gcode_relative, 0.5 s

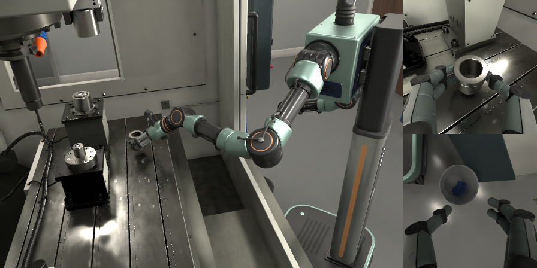R 412 -210 573, 31 22 -92, 91 22 36, 66, tips 0 -42 146, 12 40 147, -12 40 147. L 610 539 958, 82 19 -53, 23 -97 0, 48, tips 0 34 145, 12 -31 146, -12 -32 146. Camera -270 1345 1693, 50 -69 -53, -83 -56 -5

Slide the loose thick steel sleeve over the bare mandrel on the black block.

T1 G91 G1 X0.0 Y0.0 Z0.0 A0.0 B0.0 C0.0 S66.1
T2 G91 G1 X-0.9 Y64.5 Z86.4 A0.2 B-0.3 C9.6 S33.6
